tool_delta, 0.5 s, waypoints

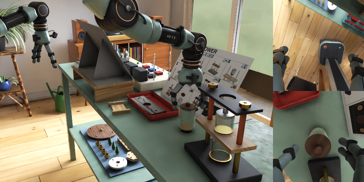R 191 417 949, -1 100 0, 98 1 18, 88, tips 0 -53 145, 12 52 147, -12 52 147. L -426 332 1253, 0 100 0, 77 0 -64, 126, tips 0 75 145, 12 -74 147, -12 -74 147. Base. Camera 525, 0 36 93, 100 0 0

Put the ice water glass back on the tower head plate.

R500500521500500500501t500500500i500500500m500500500 L500500500
